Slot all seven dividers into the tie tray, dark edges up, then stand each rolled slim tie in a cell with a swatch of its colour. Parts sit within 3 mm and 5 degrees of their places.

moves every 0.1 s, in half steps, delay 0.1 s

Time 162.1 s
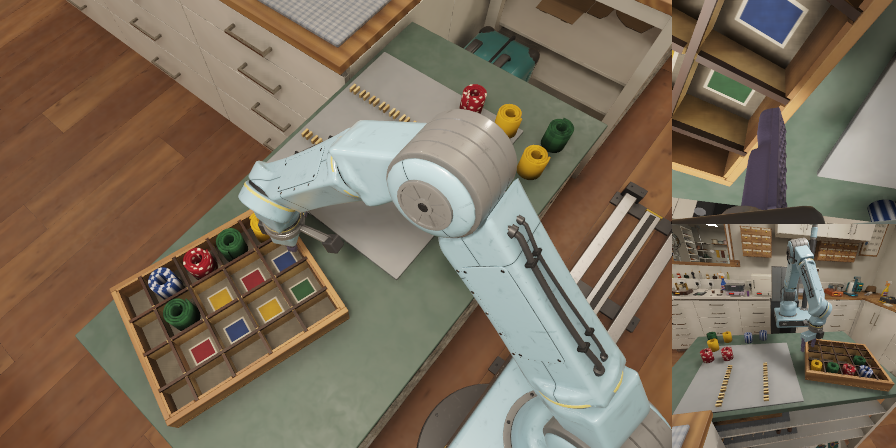C563 R470704345500600501522499598062e525598315

R582500553
R584500556
R584502554
R582502553500500500504
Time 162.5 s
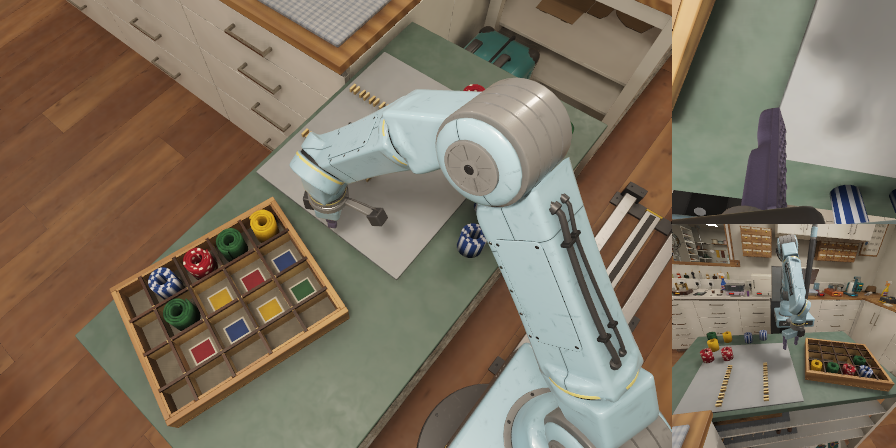C563 R488704356500600501522499598062e537596322

R584500554
R584498554
R582500553
R581500552
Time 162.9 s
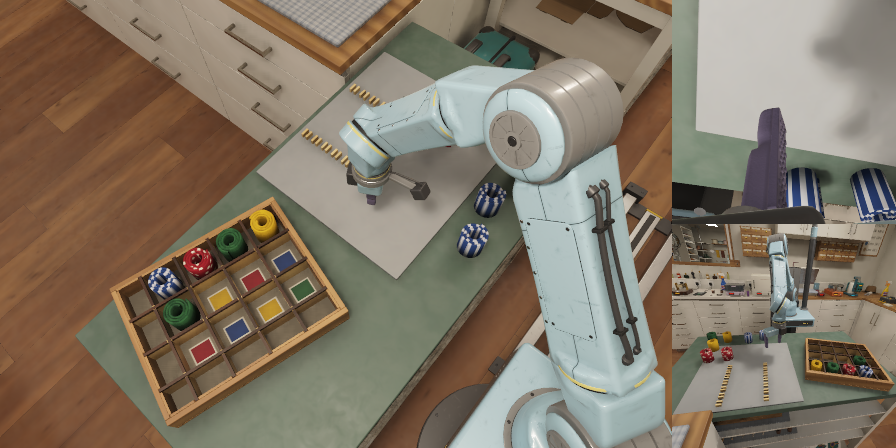C563 R507704368500600501521499598066e548595326

R583498551
R585498552
R584502554500500500503
R581502552500500500503
